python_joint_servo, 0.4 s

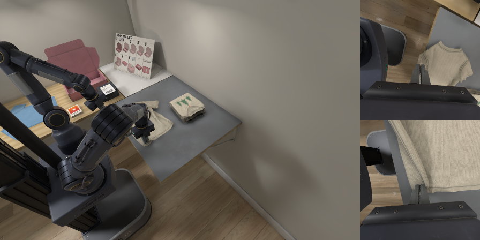R joints 10 36 32 114 -44 57 -38, 382 -123 818, -9 0 -100, 100 0 -9, 3. L joints 5 -3 31 136 -29 50 -34, 289 157 908, 17 1 -98, 96 21 17, 3. Torso joints 429. Base. Camera 225 -729 1582, 38 57 -73, 79 -61 -7
right.servo_j([0.171, 0.627, 0.559, 1.987, -0.765, 0.991, -0.664])
right.gripper.move(0.003)
left.servo_j([0.084, -0.049, 0.537, 2.375, -0.501, 0.869, -0.597])
left.gripper.move(0.003)
torso.move(0.429)
base.move(0.000, 0.000, 0.000)

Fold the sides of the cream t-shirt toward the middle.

right.servo_j([0.170, 0.629, 0.558, 1.986, -0.766, 0.991, -0.664])
right.gripper.move(0.006)
left.servo_j([0.059, -0.112, 0.588, 2.521, -0.568, 0.776, -0.351])
left.gripper.move(0.005)
